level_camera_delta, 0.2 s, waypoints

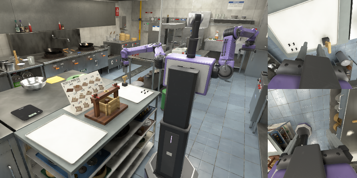R 990 348 1451, 0 100 0, 86 0 -52, 94. L -85 581 1720, 0 100 -1, -48 1 88, 36. Base. Camera 805, 1 42 91, 100 -2 0

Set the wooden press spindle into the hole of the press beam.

R500500500 L494513560501481500500 B500500500
